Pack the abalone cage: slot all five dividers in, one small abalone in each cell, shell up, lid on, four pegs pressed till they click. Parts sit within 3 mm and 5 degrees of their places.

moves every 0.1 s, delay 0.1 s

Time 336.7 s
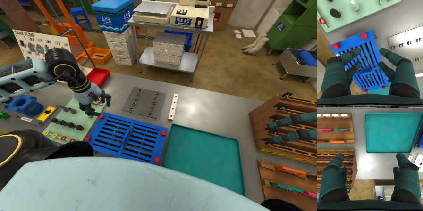C558 R591565268500600500404500526112t519434631i519566631m481566631r481434631e626545209 L436601314499600501558500582040t519528631i519472631m481472631r481528631e377546265

done
